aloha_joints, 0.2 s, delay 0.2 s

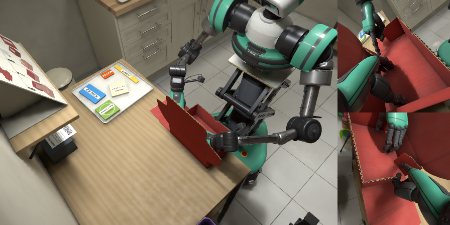R joints 27 24 -23 116 36 -91 -2, 460 -110 845, -10 -7 -99, 77 62 -13, 0, tips 30 83 87, 28 140 101, 5 40 64, -10 38 58, -21 38 54. L joints 48 28 -37 88 76 -85 -57, 505 82 837, 2 -1 -100, 3 100 -1, 84, tips 15 3 125, 21 -96 125, 4 -96 125, -12 -96 121, -28 -97 106. Torso joints 233. Base. Camera 965 363 1785, -41 -44 -80, -71 70 -3
[0.830, 0.487, -0.638, 1.534, 1.323, -1.479, -0.993, 0.87, 0.015, 0.003, 0.125, 0.021, -0.096, 0.125, 0.004, -0.096, 0.125, -0.012, -0.096, 0.121, -0.028, -0.097, 0.106, 0.467, 0.423, -0.399, 2.033, 0.636, -1.596, -0.041, 0.00, 0.030, 0.083, 0.087, 0.028, 0.140, 0.101, 0.005, 0.040, 0.064, -0.010, 0.038, 0.058, -0.021, 0.038, 0.054, 0.233, 0.000, 0.000, 0.000]

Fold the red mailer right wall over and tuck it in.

[0.820, 0.484, -0.642, 1.513, 1.321, -1.472, -1.010, 0.85, 0.015, 0.001, 0.125, 0.021, -0.095, 0.125, 0.005, -0.094, 0.127, -0.012, -0.096, 0.121, -0.028, -0.097, 0.106, 0.432, 0.471, -0.355, 2.070, 0.700, -1.587, -0.094, 0.00, 0.030, 0.083, 0.083, 0.023, 0.147, 0.092, 0.005, 0.040, 0.064, -0.010, 0.038, 0.058, -0.020, 0.037, 0.055, 0.233, 0.000, 0.000, 0.000]
